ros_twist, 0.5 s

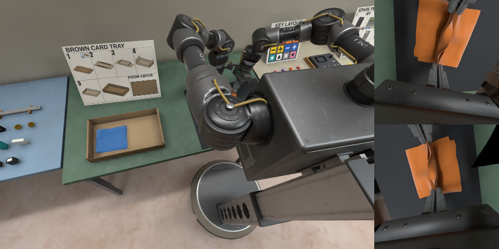R 488 -24 836, -27 24 -93, 96 8 -26, 3. L 483 97 836, -26 -2 -97, -96 -8 26, 2. Base. Camera -106 390 1606, 47 -12 -88, -17 -98 4

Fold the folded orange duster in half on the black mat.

right_twist: {linear: {x: 0.018, y: 0.000, z: -0.016}, angular: {x: 0.00, y: 0.05, z: 0.00}}
right_gripper: {position: 0.000}
left_twist: {linear: {x: 0.017, y: 0.001, z: -0.016}, angular: {x: -0.01, y: 0.05, z: 0.00}}
left_gripper: {position: 0.002}
cmd_vel: {linear: {x: 0.000, y: 0.000}, angular: {z: 0.000}}
